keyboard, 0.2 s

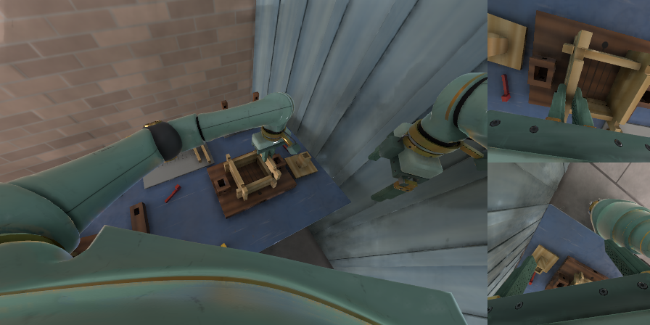R 328 353 193, 0 100 1, -34 0 -94, 110. L 84 476 335, 0 100 0, -91 0 -42, 11. Base. Camera 615, 0 84 55, 100 0 0

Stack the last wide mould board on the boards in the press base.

L> f1 x11
